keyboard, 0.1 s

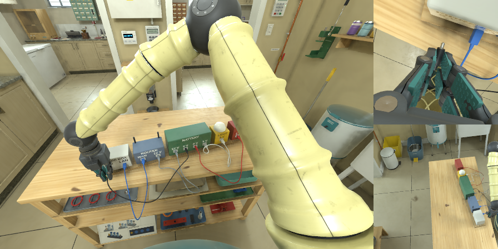R -335 536 345, 0 100 2, 95 -1 32, 11. Base. Camera 630, 0 62 78, 100 0 0

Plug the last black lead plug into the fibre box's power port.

> a2 f10 w4 x11
